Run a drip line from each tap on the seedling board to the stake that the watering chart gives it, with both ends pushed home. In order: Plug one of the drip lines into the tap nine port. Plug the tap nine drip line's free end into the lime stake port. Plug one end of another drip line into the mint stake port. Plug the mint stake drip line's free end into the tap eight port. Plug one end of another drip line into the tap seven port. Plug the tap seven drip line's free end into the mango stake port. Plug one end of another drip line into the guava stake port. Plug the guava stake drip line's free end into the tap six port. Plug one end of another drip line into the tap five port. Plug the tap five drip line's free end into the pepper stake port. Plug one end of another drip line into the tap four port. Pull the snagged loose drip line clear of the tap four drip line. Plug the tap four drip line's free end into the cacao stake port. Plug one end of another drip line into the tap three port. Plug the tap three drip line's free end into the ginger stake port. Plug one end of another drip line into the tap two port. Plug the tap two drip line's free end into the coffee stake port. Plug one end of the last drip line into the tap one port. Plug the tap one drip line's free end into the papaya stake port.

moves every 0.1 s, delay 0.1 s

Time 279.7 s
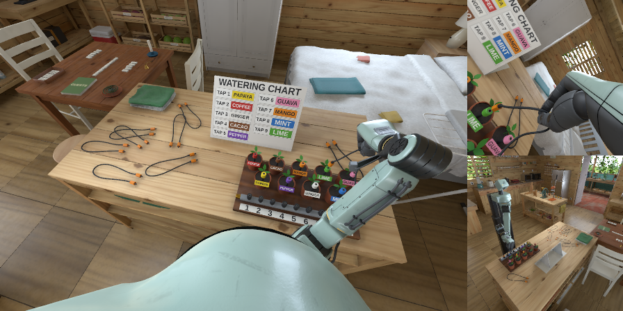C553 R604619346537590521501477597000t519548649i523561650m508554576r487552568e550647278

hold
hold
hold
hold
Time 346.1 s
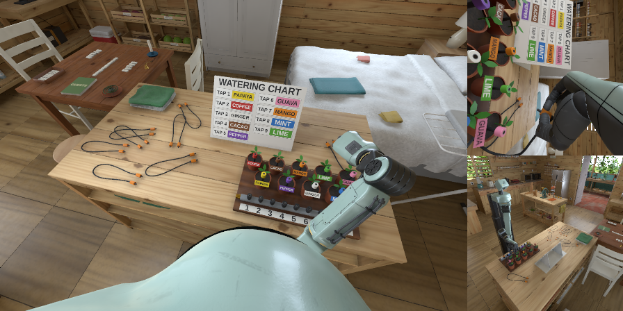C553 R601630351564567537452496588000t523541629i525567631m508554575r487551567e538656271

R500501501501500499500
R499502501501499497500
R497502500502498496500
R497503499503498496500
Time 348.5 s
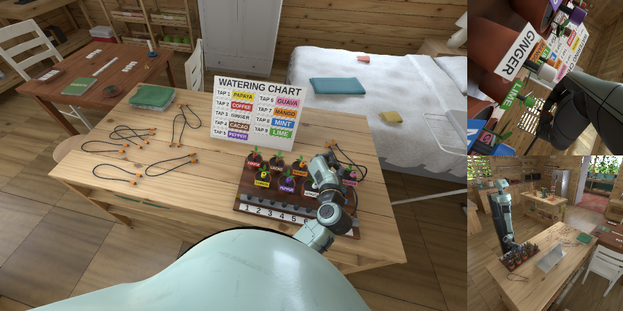C553 R591643352578517560439498579000t522541629i525567631m508554575r487551567e505667246

R499503501
hold
hold
hold
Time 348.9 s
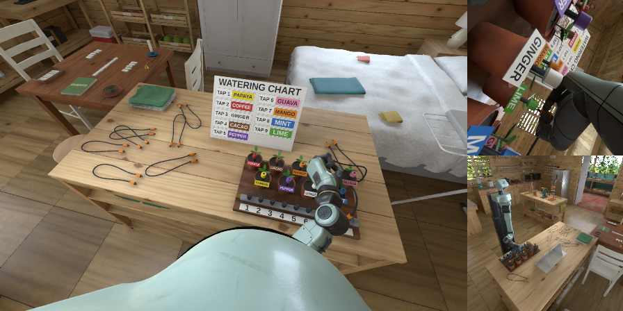C553 R590645352578517560439499580000t522541629i525567631m508554575r487551567e504667246

R500500499
hold
R499500499
R498500498
R498500498
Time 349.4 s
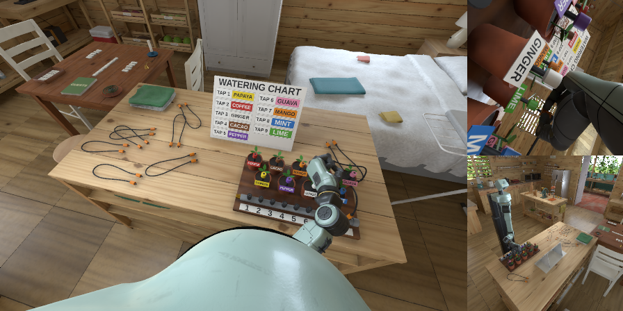C553 R590645352578517560439499580000t522541629i525567631m508554575r487551567e504667245

R498500499
R498500499
hold
hold
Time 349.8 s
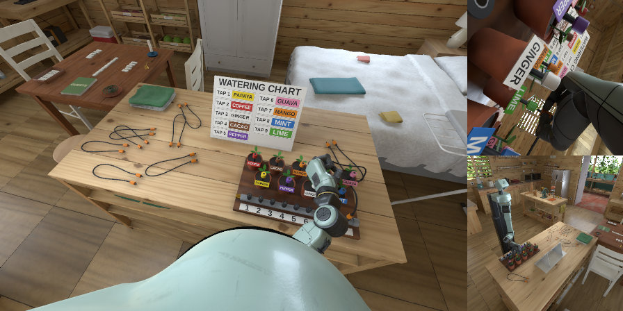C553 R589645351578517560439499580000t522541629i525567631m508554575r487551567e503667245

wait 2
R499500500t500505498
R499501501
hold
R500502501i501496498
hold
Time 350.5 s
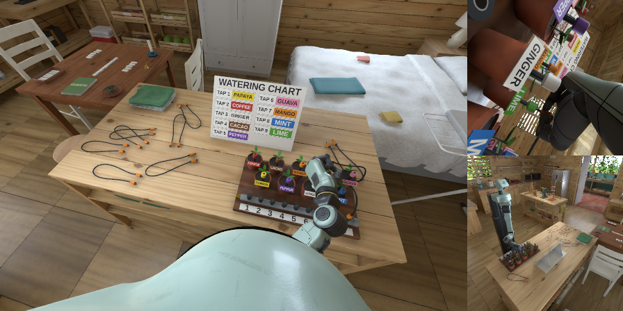C553 R589646351578517560439499580000t522541629i525567631m508554575r487551567e503667245

R499502500
hold
R500502500
R500502500
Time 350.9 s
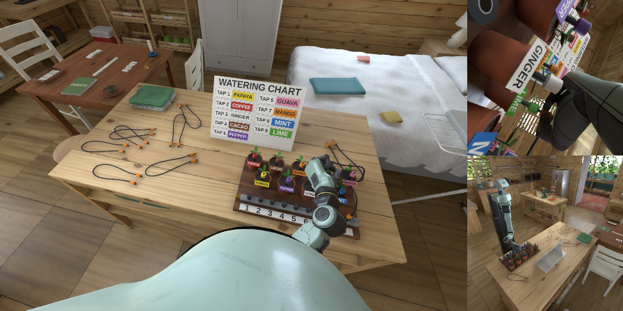C553 R589646351578517560439499580000t522541629i525567631m508554575r487551567e502667244

R500502500
R500502500
R500503500
Rt502506497i501494497
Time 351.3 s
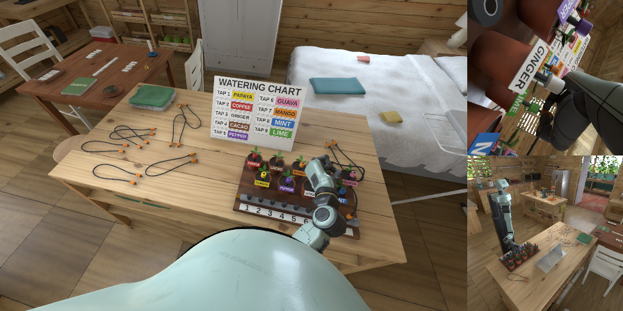C553 R589647351578517560439499580000t522541629i525567631m508554575r487551567e502667244

R500502500t502507497i501493496
R500502500t502508497
Rt502509496i501492495
R500502501t503510496i502491495
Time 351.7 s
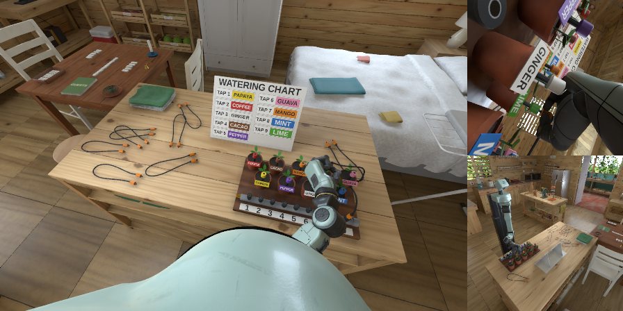C553 R589647351578517560439499580000t521541629i525567631m508554575r487551567e502667244

hold
hold
hold
Rt503511495i502490494
R499503500
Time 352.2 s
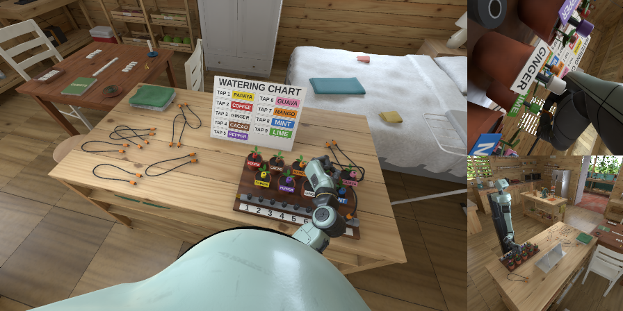C553 R589647352578517560439499580000t521541629i525567631m508554575r487551567e502667244

hold
R499504500
hold
R499504500
